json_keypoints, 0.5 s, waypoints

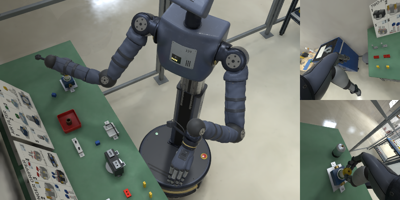R 227 -657 110, 0 0 -100, -99 -11 0, 18, tips 17 30 124, 24 63 125, 7 64 124, -10 43 56, -22 42 51. L 555 198 304, 0 0 -100, -100 0 0, 96, tips 15 12 123, 21 -106 124, 4 -106 125, -13 -107 122, -28 -104 102. Base. Camera 1194 387 1658, -53 -27 -80, -48 88 2
{"right": {"points": [226.2, -656.7, 230.4, 245.5, -654.8, 110.5, 207.8, -659.1, 110.3], "thumb": [17.2, 30.4, 123.8], "index": [24.1, 63.1, 124.9], "middle": [6.9, 63.7, 124.5], "ring": [-10.1, 43.5, 56.2], "little": [-21.8, 42.2, 50.6]}, "left": {"points": [555.2, 198.5, 424.1, 497.1, 198.5, 304.1, 613.1, 198.5, 304.0], "thumb": [15.0, 12.0, 123.1], "index": [21.1, -105.7, 124.2], "middle": [4.0, -106.2, 125.3], "ring": [-12.6, -106.9, 121.5], "little": [-28.2, -104.4, 102.2]}, "base": [0.0, 0.0, 0.000]}

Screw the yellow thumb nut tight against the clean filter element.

{"right": {"points": [223.8, -656.2, 230.4, 231.1, -665.9, 110.4, 217.8, -647.1, 110.3], "thumb": [18.2, 58.4, 111.9], "index": [21.6, 49.9, 120.4], "middle": [5.5, 52.0, 119.1], "ring": [-10.2, 43.7, 56.1], "little": [-21.1, 41.4, 51.1]}, "left": {"points": [553.6, 199.4, 424.2, 495.5, 199.4, 304.2, 611.5, 199.4, 304.1]}, "base": [0.0, -0.3, 0.000]}
